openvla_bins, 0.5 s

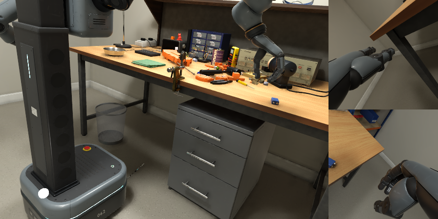R 341 -114 779, -11 92 38, 89 26 -38, 24, tips 17 27 123, 25 67 124, 6 67 125, -14 67 121. L -719 -315 1564, -15 73 67, 6 68 -73, 48, tips 72 -85 88, 34 -145 94, 6 -155 99, -22 -147 93. Camera 1044, 10 -92 -38

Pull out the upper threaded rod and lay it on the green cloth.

128 128 128 128 128 128 62 128 128 128 128 128 128 128 128 128 128 128 128 128 128 128 128 128 128 188 83 200 152 125 156 148 128 212 108 135 213 107
